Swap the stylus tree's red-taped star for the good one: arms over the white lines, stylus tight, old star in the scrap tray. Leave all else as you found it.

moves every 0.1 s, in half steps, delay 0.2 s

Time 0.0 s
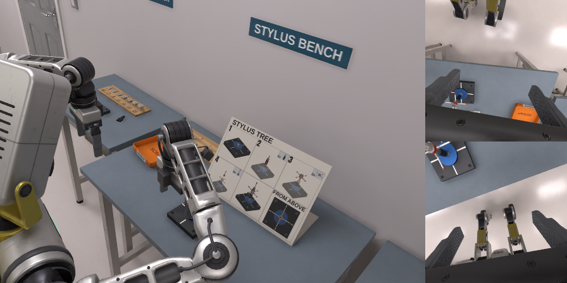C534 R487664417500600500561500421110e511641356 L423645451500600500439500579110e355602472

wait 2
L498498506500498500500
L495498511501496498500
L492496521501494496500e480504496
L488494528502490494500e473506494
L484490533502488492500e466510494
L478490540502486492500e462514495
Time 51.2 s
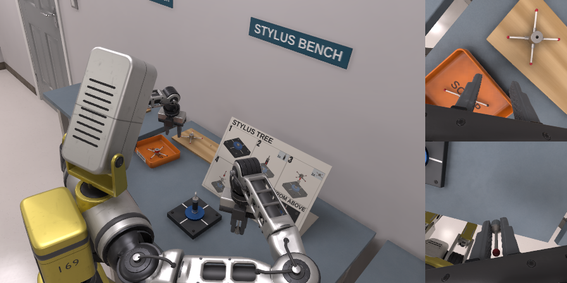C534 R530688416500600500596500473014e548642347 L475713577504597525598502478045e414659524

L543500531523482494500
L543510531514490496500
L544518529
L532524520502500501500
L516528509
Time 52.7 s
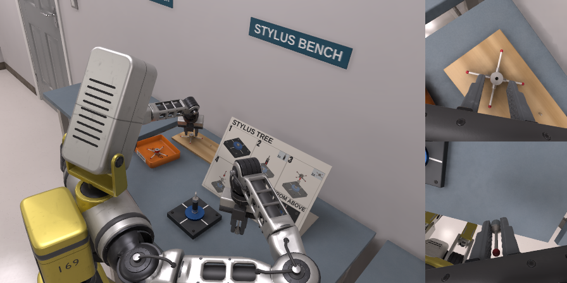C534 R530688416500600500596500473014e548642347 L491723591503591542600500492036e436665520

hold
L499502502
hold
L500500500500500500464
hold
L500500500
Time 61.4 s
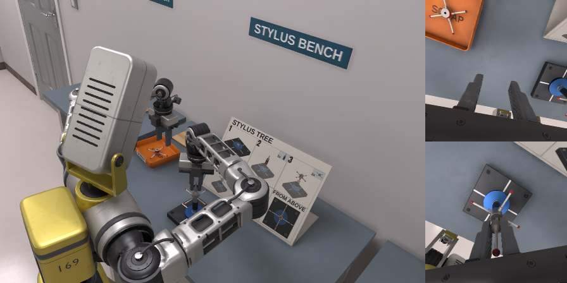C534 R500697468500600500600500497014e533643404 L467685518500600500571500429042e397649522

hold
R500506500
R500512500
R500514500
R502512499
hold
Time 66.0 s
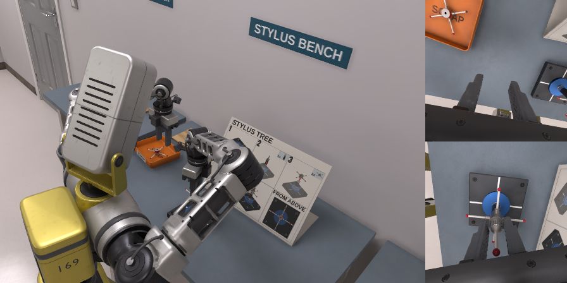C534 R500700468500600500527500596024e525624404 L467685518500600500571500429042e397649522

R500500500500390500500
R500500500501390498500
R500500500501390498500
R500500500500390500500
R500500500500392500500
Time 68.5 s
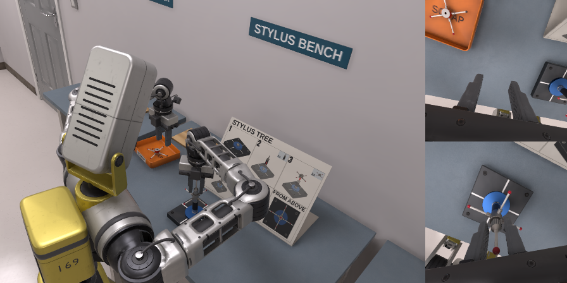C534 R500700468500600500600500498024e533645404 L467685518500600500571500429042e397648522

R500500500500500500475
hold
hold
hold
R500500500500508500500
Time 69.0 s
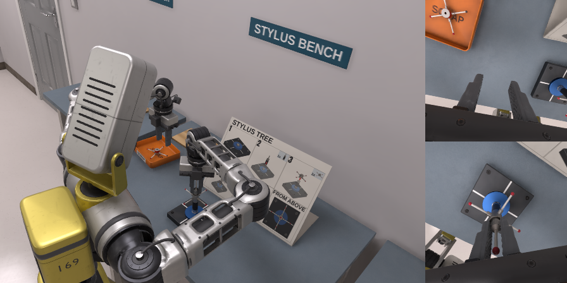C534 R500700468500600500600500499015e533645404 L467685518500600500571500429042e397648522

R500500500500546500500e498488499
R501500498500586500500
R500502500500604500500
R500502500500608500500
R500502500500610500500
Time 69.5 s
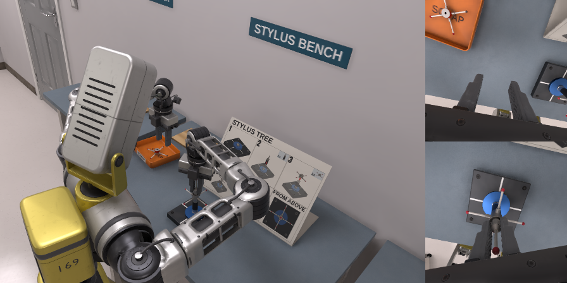C534 R500700468500600501586500449015e533643403 L467685518500600500571500429042e397649522

R500502500500610500500
R500502500500608500500
R500502500500608500500
R500502500499610502500
R500502500500610500500e496484499
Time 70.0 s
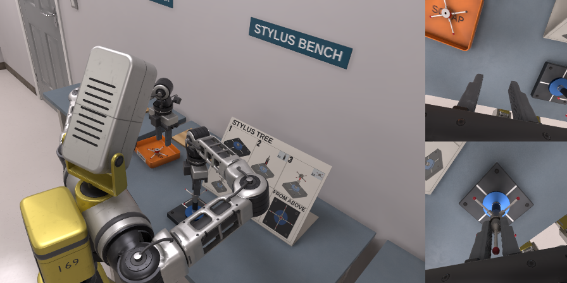C534 R500700468501600500503500400015e533641404 L467685518500600500571500429042e397649522

R498502499500610500500
R498502499500610500500
R498502499500608500500
R498500499500608500500
R498500499502610501500
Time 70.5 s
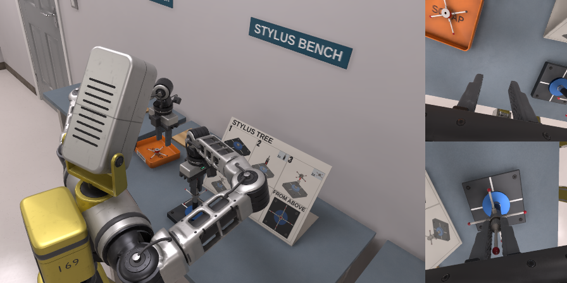C534 R500700468500600500417500445015e532637404 L467685518500600500571500429042e397649522

R498500499502610501500
R498500499500608500500e492478500
R500502500500608500500
R500502500500610500500
R500502500500610500500
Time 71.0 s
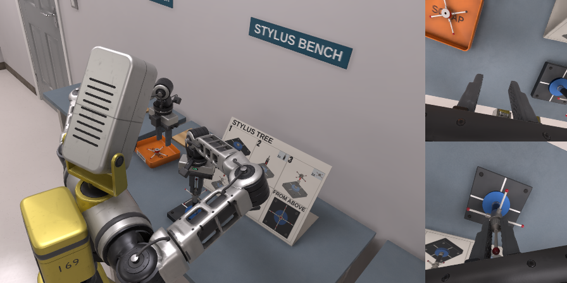C534 R500700468500600500409500541015e530632403 L467685518500600500571500429042e397649522

R500502500500610500500
R500502500500610500500
R500502500500608500500
R500502500500608500500e485472500
R500500500500610500500
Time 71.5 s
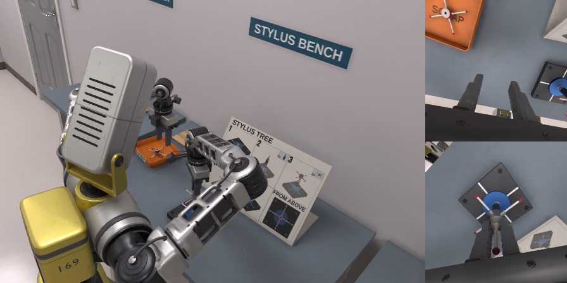C534 R500700468500600500487500599015e527627404 L467685518500600500571500429042e397649522

R500500500500602500500
R500500500500564500500
R500500500500524500500
hold
hold
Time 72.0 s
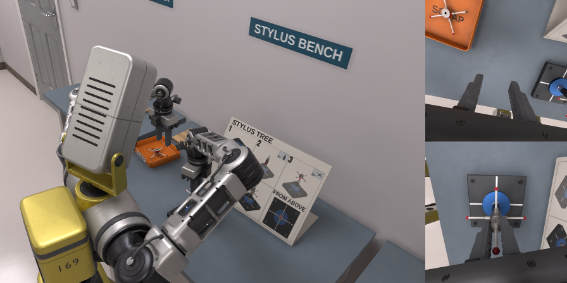C534 R500700468500600500554500584015e524622404 L467685518500600500571500429042e397648522

R500500500500500500514
R500500500500500500510
hold
hold
R500500500500492500500
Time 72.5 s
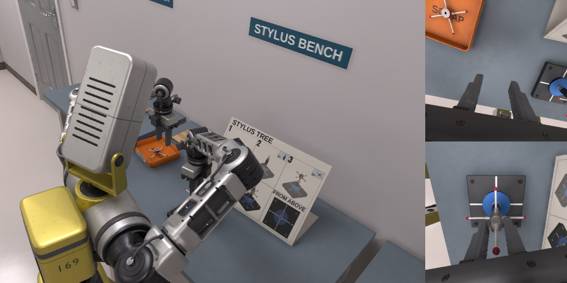C534 R500700468500600500554500584025e524622404 L467685518500600500571500429042e397648522

R500500500500454500500
R500502500500414500500
R502502501500394500500
R500500500500392500500
R500498500500392500500
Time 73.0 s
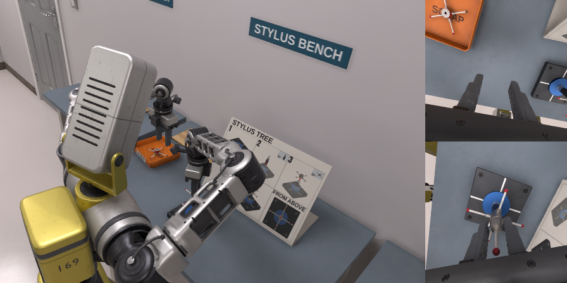C534 R500700468500600500504500600025e527626404 L467685518500600500571500429042e397648522

R501500498500390500500
R500500500500390500500
R500500500500390500500
R500500500500390500500
R500500500500392500500
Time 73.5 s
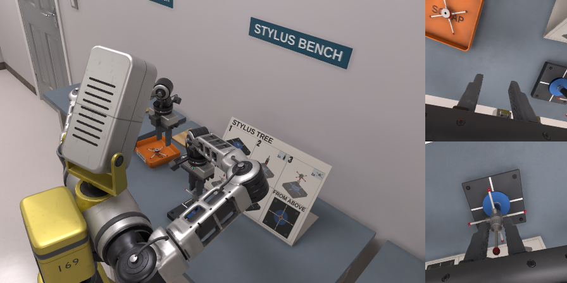C534 R500700468500600500417500556025e530632403 L467685518500600500571500429042e397648522

R500500500500392500500
R498500499500390500500
R498500499500390500500
R500500500500390500500e502508501
R502502501500390500500
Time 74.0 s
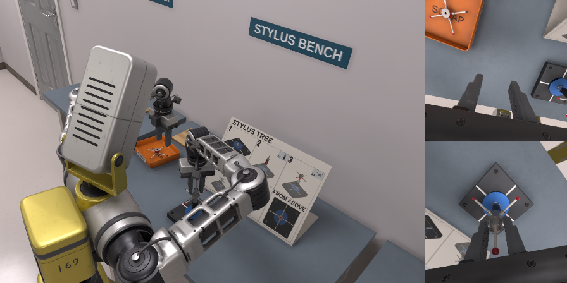C534 R500700468500600500409500459025e532637403 L467685518500600500571500429042e397648522

R502500501500392500500
R500500500500392500500
R500500500500390500500
R500502500500390500500
R500500500500392500500
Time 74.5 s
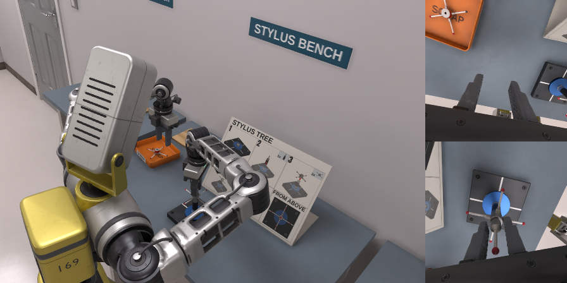C534 R500700468500600500486500401025e533640403 L467685518500600500571500429042e397649522

R500500500498392499500
R499500502498390499500
R499500502500390500500
R500500500500390500500
R501500498500390500500
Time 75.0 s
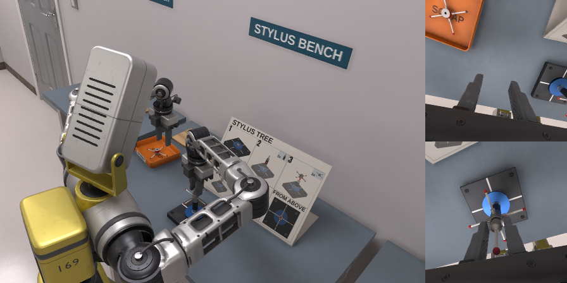C534 R500700468500600500577500436025e533644404 L467685518500600500571500429042e397649522

R500500500500398500500
R500500500500436500500
R500500500500476500500
hold
R500502500500500500475
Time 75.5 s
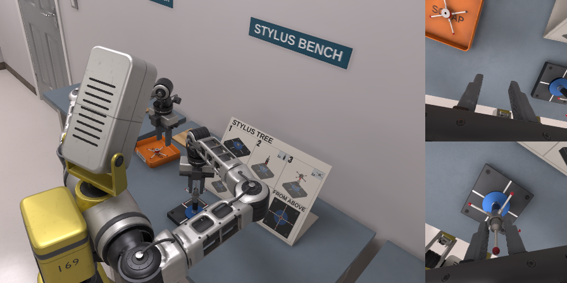C534 R500700468500600500600500500025e533645404 L467685518500600500571500429042e397649522

hold
hold
R500500500
R500500500500508500500
R500500500500546500500e498488501
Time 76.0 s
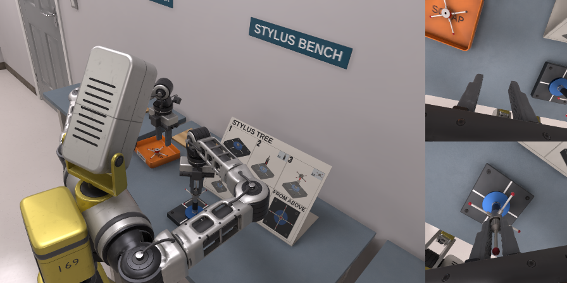C534 R500700468500600500600500500015e533646404 L467685518500600500571500429042e397649522

R500500500500586500500
R500500500500606500500
R500500500500608500500
R500500500500610500500
R500500500500610500500
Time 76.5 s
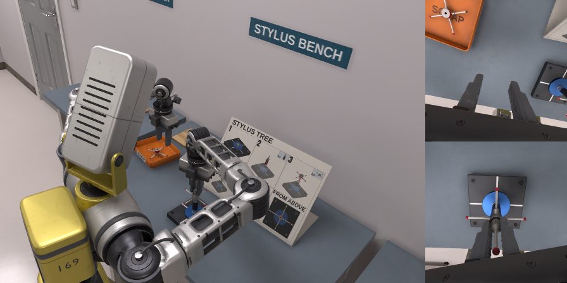C534 R500700468500600500575500434015e533643404 L467685518500600500571500429042e397648522

R500500500500610500500
R500500500500608500500
R500500500500608500500
R500500500500610500500
R500500500500610500500e496482499
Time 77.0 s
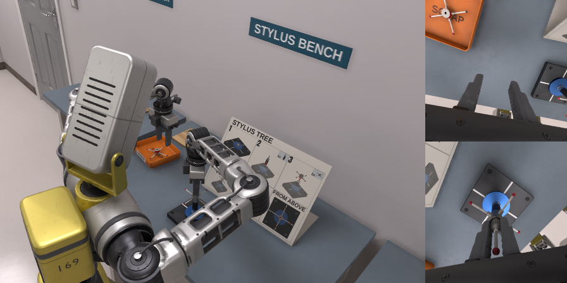C534 R500700468500600500483500401015e533641404 L467685518500600500571500429042e397648522

R500500500500610500500
R500500500500610500500
R500500500500608500500
R500500500500608500500
R500500500500610500500
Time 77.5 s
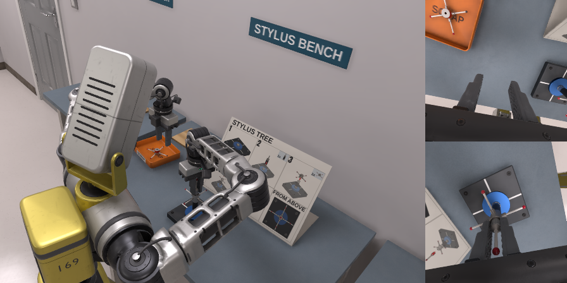C534 R500700468500600500407500462015e532637404 L467685518500600500571500429042e397648522

R500502500500610500500
R500502500500610500500e492478500
R500502500500610500500
R500502500500608500500
R500502500500608500500
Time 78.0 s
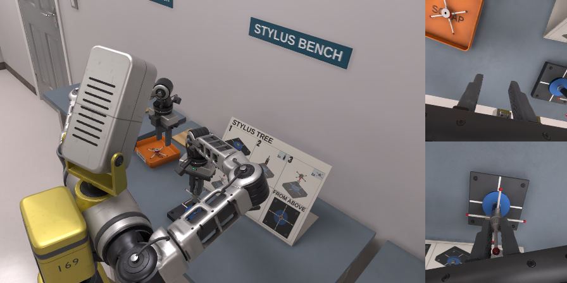C534 R500700468500600500419500559015e530632404 L467685518500600500571500429042e397648522

R498502499500610500500
R498502499500610500500
R500502500500608500500
R500502500500608500500
R499502502500602500500
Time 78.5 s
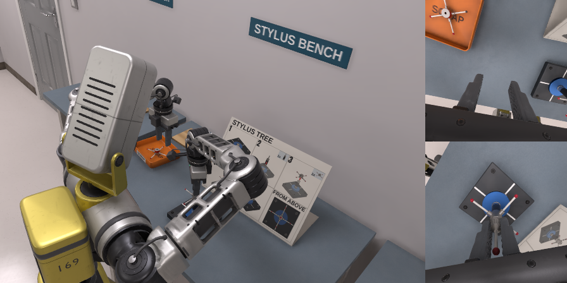C534 R500700468500600500507500600015e527627404 L467685518500600500571500429042e397648522

R499502502500566500500
hold
hold
hold
R500500500500500500500
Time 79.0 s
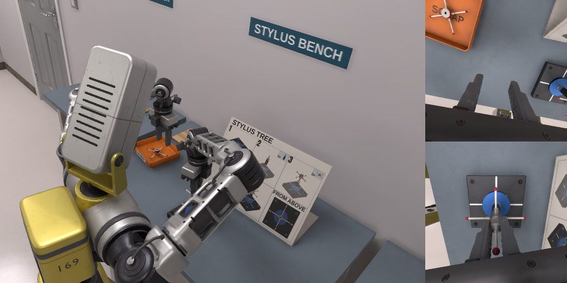C534 R500700468500600500554500584015e525624404 L467685518500600500571500429042e397648522

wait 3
R500500500500500500514
R500500500500500500510
hold
hold
R500500500500482500500
R500500500500440500500
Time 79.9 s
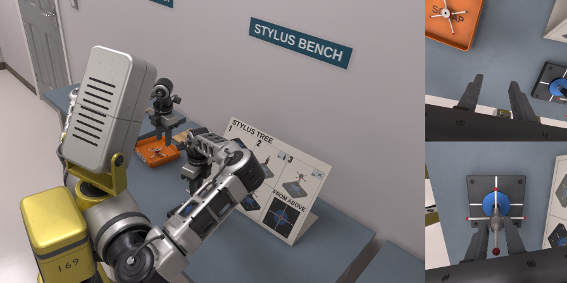C534 R500700468500600500554500584025e525624404 L467685518500600500571500429042e397648522

R500500500500406500500
R500500500500392500500
R500500500500390500500
R500500500501390498500
R500500500501390498500
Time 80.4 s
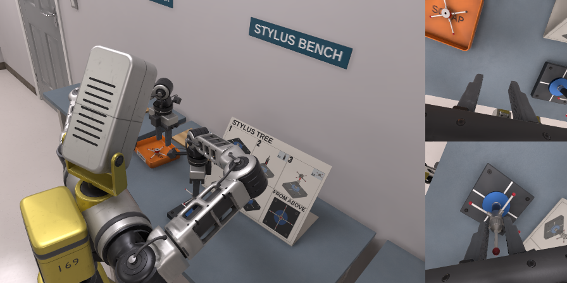C534 R500700468500600500477500597025e528629404 L467685518500600500571500429042e397648522

R500500500500390500500
R500500500500392500500
R500500500500392500500
R500500500500390500500
R500500500500390500500
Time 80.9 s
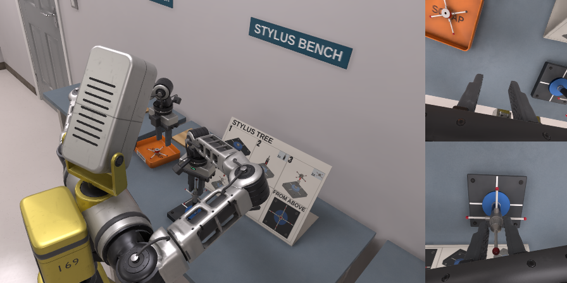C534 R500700468500600500409500542025e530633403 L467685518500600500571500429042e397648522

R500500500500390500500
R500500500500390500500
R500502500500390500500
R502502501500392500500e502508501
R502500501500392500500
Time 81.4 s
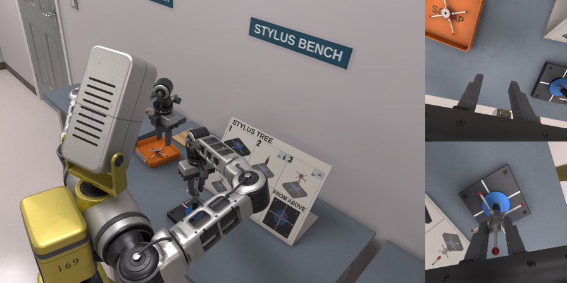C534 R500700468500600500423500436025e532639403 L467685518500600500571500429042e397648522

R500498500500390500500
R500500500500390500500
R500500500501390498500
R500500500501390498500
R500500500498390499500
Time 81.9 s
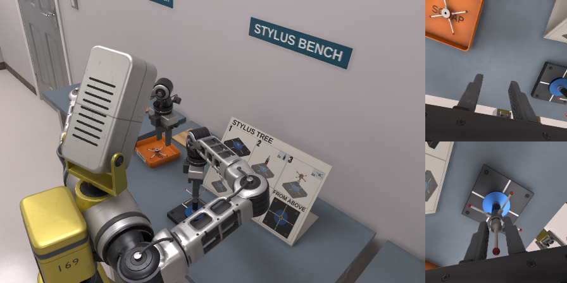C534 R500700468500600501513501401025e533642403 L467685518500600500571500429042e397648522

R500500500498390499500
R498502499500390500500
R498502499500392500500
R500500500500392500500
R500500500500406500500
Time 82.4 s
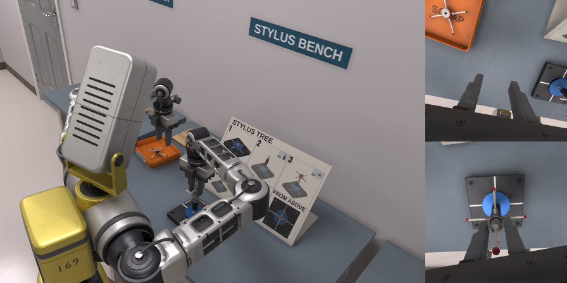C534 R500700468500600500591500459025e533645404 L467685518500600500571500429042e397648522

R501500498500448500500
hold
hold
R502500501500500500475
hold
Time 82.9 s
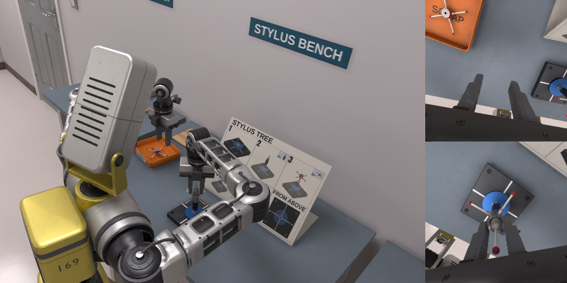C534 R500700468500600500600500501025e534646404 L467685518500600500571500429042e397648522

hold
hold
R500500500500518500500
R500500500500558500500
R500500500500594500500e498486499
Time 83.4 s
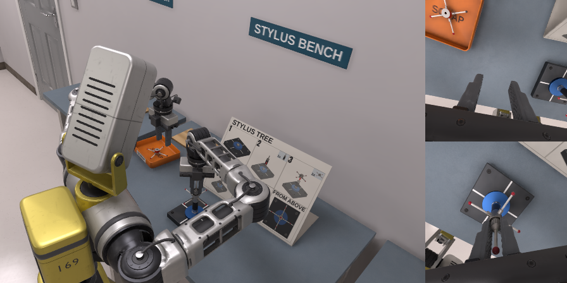C534 R500700468500600500600500496014e534646404 L467685518500600500571500429042e397648522

R500500500500608500500
R500500500500608500500
R500500500500608500500
R500500500500610500500
R502500501500610500500
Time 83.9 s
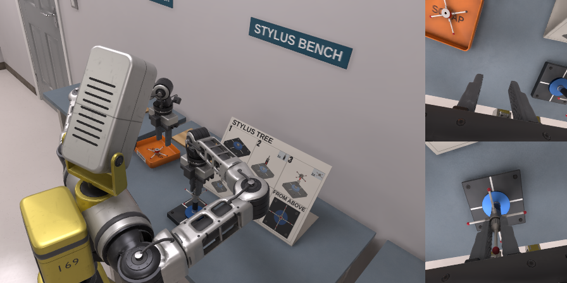C534 R500700468500600500556500417014e533643404 L467685518500600500571500429042e397648522

R502500501500610500500
R502500501500610500500
R502500501500610500500
R502500501500610500500e496482499
R502500501500608500500
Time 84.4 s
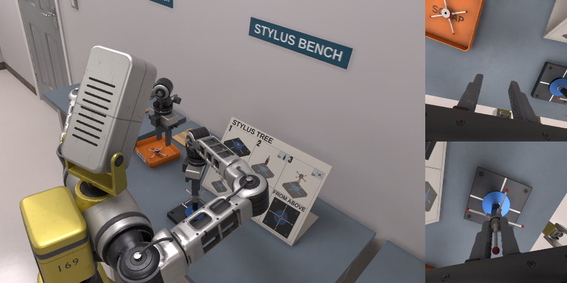C534 R500700468500600500459500409014e532641404 L467685518500600500571500429042e397648522

R502500499500608500500
R502500499500610500500
R501500498500610500500
R501500498500610500500
R501500498500610500500
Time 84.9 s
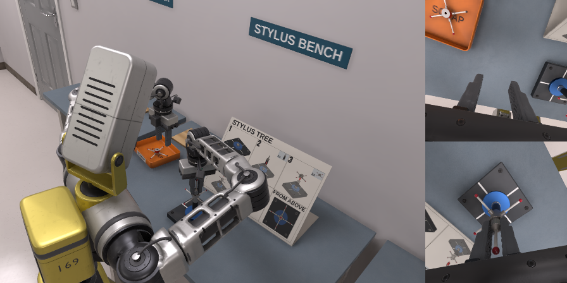C534 R500700468500600500401500487014e531636404 L467685518500600500571500429042e397648522

R501500498500608500500
R501500498500608500500
R501500498500610500500e489474501
R498500499500610500500
R498500499500608500500
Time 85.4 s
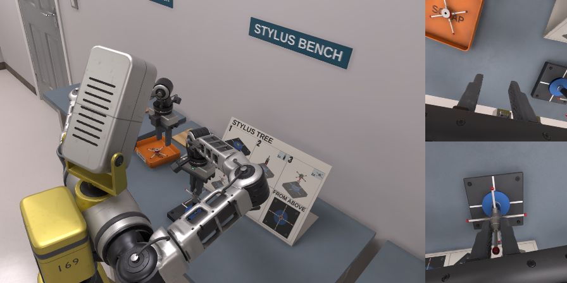C534 R500700468500600500436500577014e530632403 L467685518500600500571500429042e397648522

R498500499500608500500
R498500499500610500500
R498500499500610500500
R498500499500592500500
R498500501500550500500
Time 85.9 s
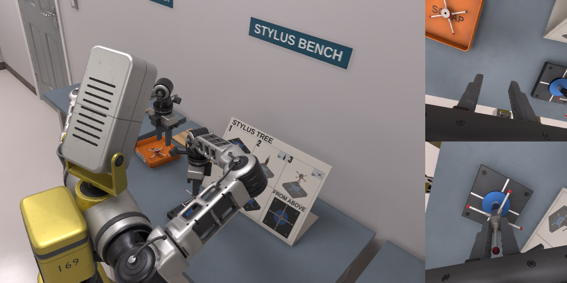C534 R500700468500600500532500595014e527626404 L467685518500600500571500429042e397648522

R499500502500516500500
hold
hold
R499500502500498500514
R498500501500498500510
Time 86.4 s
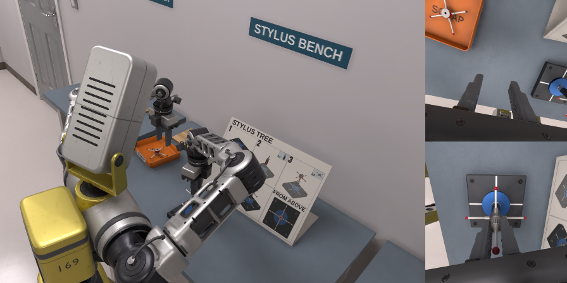C534 R500700468500600500553500585014e526624404 L467685518500600500571500429042e397648522

hold
hold
R502500499500484500500
R502500499500442500500
R500500500500406500500
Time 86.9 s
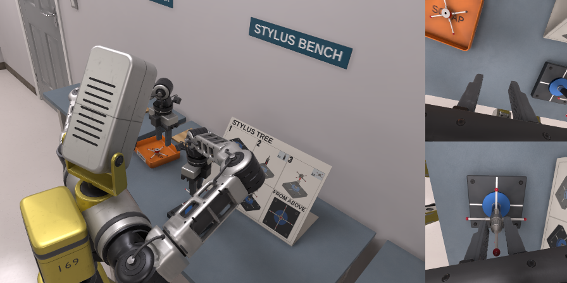C534 R500700468500600500548500588024e526625404 L467685518500600500571500429042e397648522

R499500502500392500500
R500500500500390500500
R500500500500390500500
R500500500500390500500
R500502500500392500500
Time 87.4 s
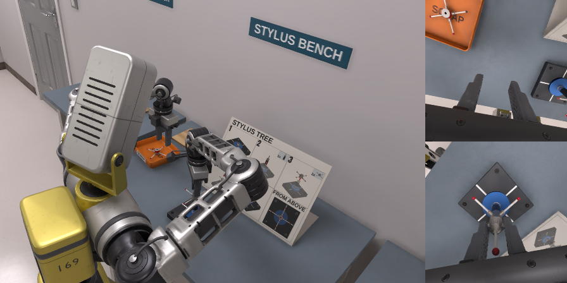C534 R500700468500600500457500590024e529631404 L467685518500600500571500429042e397648522

R500500500500392500500
R500500500500390500500
R500500500500390500500
R500500500500390500500
R500500500500390500500
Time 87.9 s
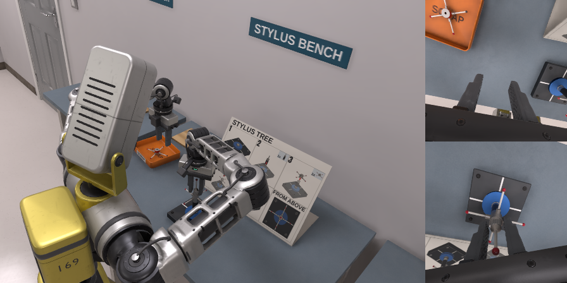C534 R500700468500600500401500511024e531636404 L467685518500600500571500429042e397648522

R500500500500390500500e502508501
R500500500500390500500
R498500499500392500500
R498500499500392500500
R500500500500390500500
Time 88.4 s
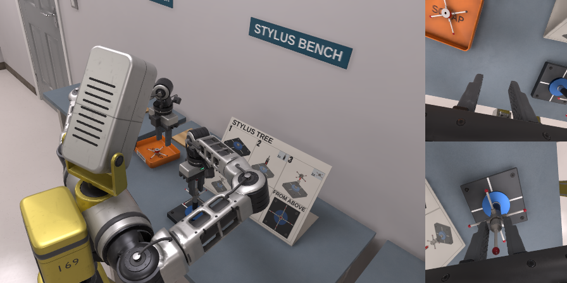C534 R500700468500600500438500421024e532639404 L467685518500600500571500429042e397648522

R502500501500390500500
R500500500500390500500
R501500498500390500500
R500500500500390500500
R500500500500392500500
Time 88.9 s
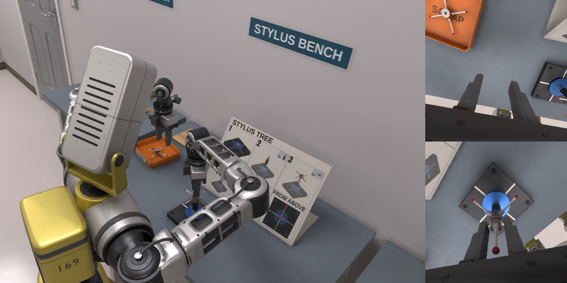C534 R500700468500600500535500406024e533643404 L467685518500600500571500429042e397648522

R500500500500392500500
R502500501500390500500
R500500500500390500500
R500500500501408498500
R500500500501448498500
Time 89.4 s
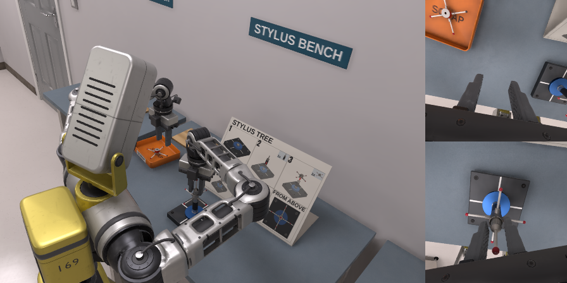C534 R500700468500600500598501480024e534646404 L467685518500600500571500429042e397648522

hold
hold
R500500500500502500475
hold
hold
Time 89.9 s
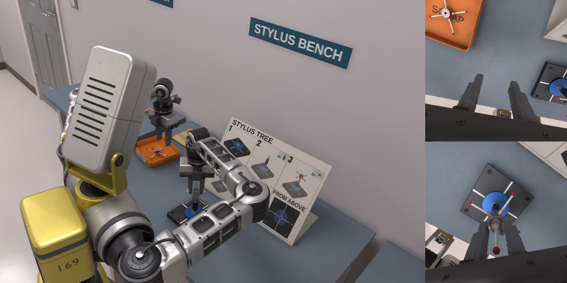C534 R500700468500600501600500502015e534646404 L467685518500600500571500429042e397648522

hold
R500500500500516500500
R499500502500558500500e498490501
R499500502500594500500
R499500502500608500500
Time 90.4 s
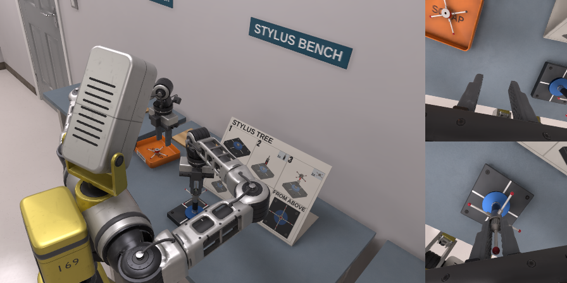C534 R500700468500600500599500483015e533645404 L467685518500600500571500429042e397648522

R499502502500610500500
R499502502500610500500
R499502502500610500500
R499502502502610501500
R500502500502610501500e499484498
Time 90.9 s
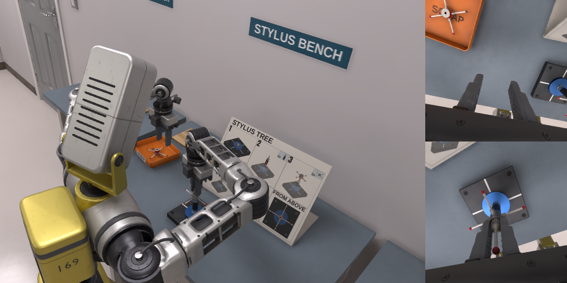C534 R500700468500600500538500408014e533643404 L467685518500600500571500429042e397648522

R500502500502610501500
R500502500500610500500
R500502500500610500500
R500500500502610501500
R500500500502610501500
